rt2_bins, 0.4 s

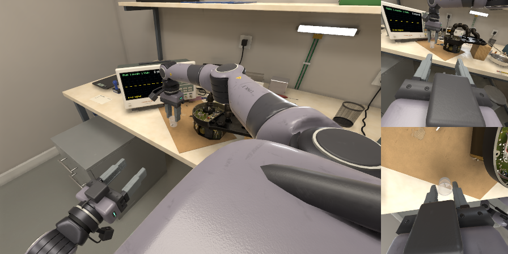R 536 -545 67, 0 -1 -100, -100 1 0, 39. L 405 -216 126, 15 -99 0, -99 -15 -2, 60. Camera 108 -71 492, 46 -65 -61, -82 -58 0

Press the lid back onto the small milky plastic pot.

0 129 124 114 128 128 128 178 128 128 128 128 128 128 93
